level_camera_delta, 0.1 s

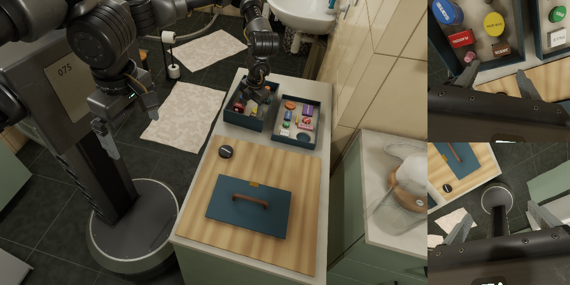R -157 408 368, 0 100 0, -50 0 -86, 110. L 155 757 811, 1 100 0, 63 0 -78, 72. Camera 868, 0 77 64, 100 0 0

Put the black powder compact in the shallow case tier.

R500500500500500500500 L475500460500518501500
